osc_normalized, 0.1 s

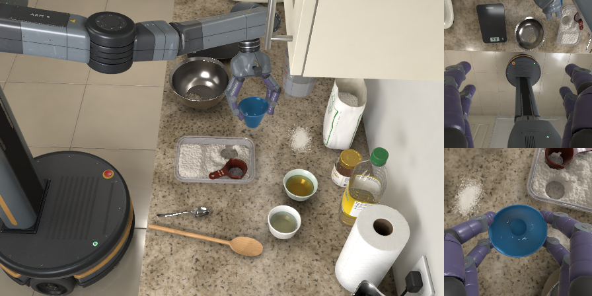R 756 -87 983, 12 -43 -89, -97 -26 0, 67, tips 22 -44 175, 22 43 176, -22 38 175, -22 -38 176. L 525 103 1441, 0 0 -100, 0 -100 0, 151, tips 22 88 176, 22 -88 176, -22 -88 176, -22 88 176. Camera 658 -1084 2087, 1 61 -79, 100 2 2

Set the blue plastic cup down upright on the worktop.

[-0.002, 0.001, -0.004, 0.000, 0.000, 0.000, 0.31, 0.000, 0.000, 0.000, 0.000, 0.000, 0.000, 0.000, 0.000, 0.000, 0.000, 0.000, 0.000, 0.000, 0.000, 0.000, 0.000, 0.000, 0.000, -1.00, 0.000, 0.000, 0.000, 0.000, 0.000, 0.000, 0.000, 0.000, 0.000, 0.000, 0.000, 0.000]
